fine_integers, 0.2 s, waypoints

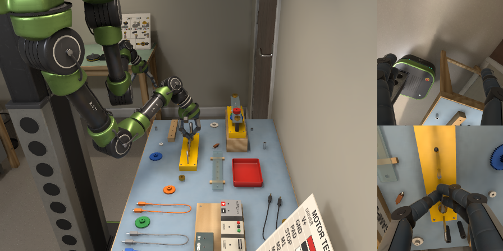R 375 183 91, -3 -3 -100, -100 0 3, 0, tips 0 -6 145, 12 3 145, -12 8 146. L 80 642 115, -1 -1 -100, 94 33 -1, 126, tips 0 75 145, 12 -74 147, -12 -74 147. Base. Camera 499 -1005 851, -9 85 -51, 100 7 -5
37546,18320,9100,21911,-21994,1,0,0,-601,14528,1152,331,14530,-1151,844,14559,8033,64172,11490,-18108,-25654,124,12610,0,7518,14543,1152,-7409,14653,-1151,-7409,14653,0,0,0

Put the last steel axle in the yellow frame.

37532,18362,8886,21916,-21994,0,7,0,-128,14308,1151,74,14425,-1152,234,14325,8038,64170,11491,-18106,-25650,107,12610,0,7519,14542,1151,-7410,14652,-1152,-7410,14652,-2,1,3
